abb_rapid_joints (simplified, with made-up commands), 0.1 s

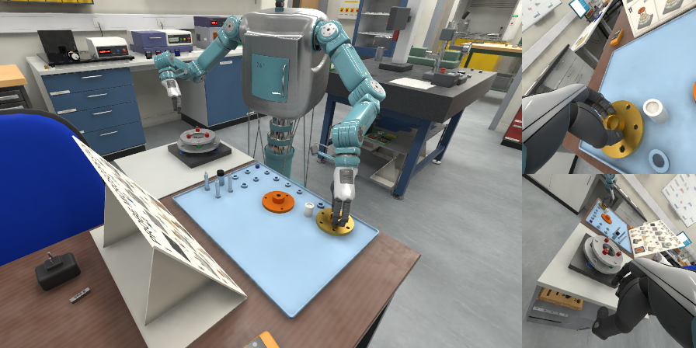R joints 26 43 -11 110 70 -82 -32, 462 -260 114, 0 0 -100, 53 85 0, 30, tips 16 16 107, 16 78 108, 6 44 74. L joints 45 49 -31 62 35 -53 36, 591 540 34, 0 0 -100, -85 -52 0, 30, tips 15 -26 124, 24 -71 125, 7 -71 125. Torso joints 267. Base. Camera 1172 682 514, -70 -48 -53, -58 81 3
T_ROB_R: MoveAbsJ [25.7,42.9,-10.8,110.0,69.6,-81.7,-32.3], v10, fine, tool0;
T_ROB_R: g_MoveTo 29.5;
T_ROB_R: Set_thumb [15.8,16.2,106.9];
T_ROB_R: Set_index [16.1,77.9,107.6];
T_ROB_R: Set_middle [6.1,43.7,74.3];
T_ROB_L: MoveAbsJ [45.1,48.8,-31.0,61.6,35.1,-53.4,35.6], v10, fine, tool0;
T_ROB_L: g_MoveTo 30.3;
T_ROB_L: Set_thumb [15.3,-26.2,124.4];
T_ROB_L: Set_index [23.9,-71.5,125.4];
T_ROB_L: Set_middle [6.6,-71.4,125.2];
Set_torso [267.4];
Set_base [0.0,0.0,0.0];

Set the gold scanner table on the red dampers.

T_ROB_R: MoveAbsJ [25.6,42.9,-10.7,110.0,69.7,-81.6,-32.3], v10, fine, tool0;
T_ROB_R: g_MoveTo 29.8;
T_ROB_R: Set_thumb [15.7,16.2,106.9];
T_ROB_R: Set_index [16.1,77.8,107.7];
T_ROB_R: Set_middle [6.2,43.7,74.4];
T_ROB_L: MoveAbsJ [45.0,49.0,-30.9,62.2,35.0,-53.8,35.8], v40, fine, tool0;
T_ROB_L: g_MoveTo 15.7;
T_ROB_L: Set_thumb [18.2,-53.1,115.3];
T_ROB_L: Set_index [22.1,-57.8,122.1];
T_ROB_L: Set_middle [6.2,-59.3,121.3];
